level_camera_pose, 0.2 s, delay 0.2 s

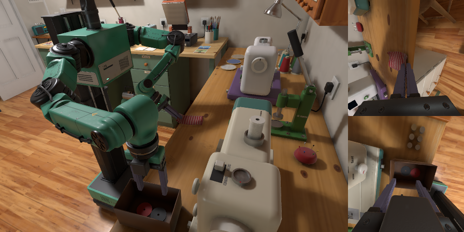R -86 432 314, 0 100 0, -97 0 26, 56. L -10 554 810, 72 68 -15, -66 73 14, 3. Camera 1330, -4 56 83, 100 7 0
R479608329500600500403500526056 L497639452572568485434573514003

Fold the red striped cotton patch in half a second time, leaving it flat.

L501633452542590491412543519000
